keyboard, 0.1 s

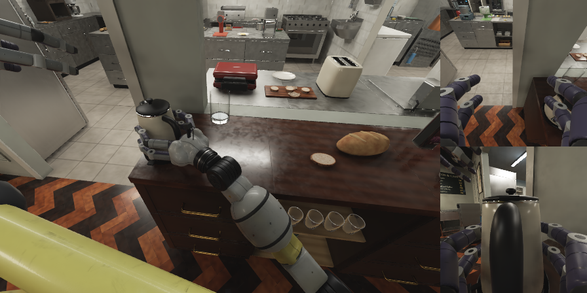R -243 418 570, -76 -6 65, 65 0 76, 120, tips 29 -77 234, 29 68 234, -29 74 234, -29 -83 235. L -533 158 556, 12 54 83, 99 0 -14, 170, tips 29 98 234, 29 -97 235, -29 -97 235, -29 98 234. Camera 1440, 0 68 74, 100 0 0

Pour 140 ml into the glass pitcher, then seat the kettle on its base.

R> f1 x14 thumb 0 -6 1 index 0 9 2 middle 0 9 2 ring 0 -11 2
